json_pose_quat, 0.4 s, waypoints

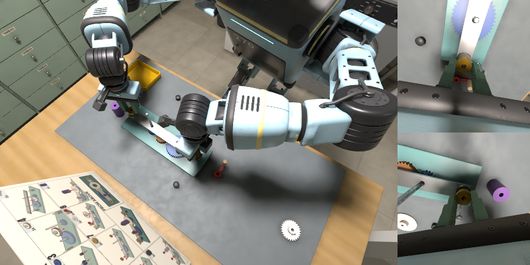R 598 -144 91, 0 0 -100, 58 -82 0, 27. L 556 122 91, 0 0 -100, -99 -17 0, 29. Base. Camera 713 291 676, -32 -32 -89, -70 72 0
{"right": {"position": [0.598, -0.144, 0.091], "rotation": [0.001, -0.953, -0.302, 0.000], "gripper": 0.027}, "left": {"position": [0.556, 0.122, 0.091], "rotation": [0.001, -0.765, 0.644, 0.001], "gripper": 0.029}, "base": [0.000, 0.000, 0.000]}

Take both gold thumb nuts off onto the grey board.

{"right": {"position": [0.596, -0.150, 0.124], "rotation": [0.001, -0.958, -0.288, 0.000], "gripper": 0.024}, "left": {"position": [0.556, 0.122, 0.121], "rotation": [0.001, -0.764, 0.645, 0.001], "gripper": 0.024}}
